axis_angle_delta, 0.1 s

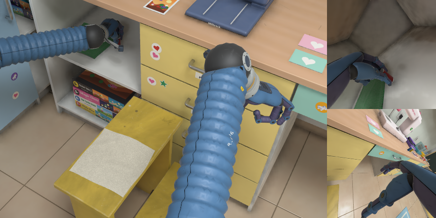R 824 144 739, 0 0 -100, 100 0 0, 116, tips 15 -27 139, 24 111 142, 6 111 142, -9 31 71. L 610 893 441, 21 36 -91, -46 -78 -42, 22, tips 15 -24 145, 24 -61 142, 6 -61 142, -10 -36 58. Camera 457 -385 1448, 18 65 -74, 97 -24 3

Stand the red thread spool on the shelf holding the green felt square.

right position: 0.0 0.0 0.0; rotation: 0.66 0.33 0.68 0.1; thumb: 0.0 0.0 0.0; index: 0.0 0.0 0.0; ring: 0.0 -0.1 0.1
left position: -0.1 0.0 -0.4; gripper: 0.7; thumb: 0.1 -1.0 0.0; index: -0.1 0.6 -0.2; middle: 0.0 0.4 -0.2; ring: 0.0 0.0 0.0
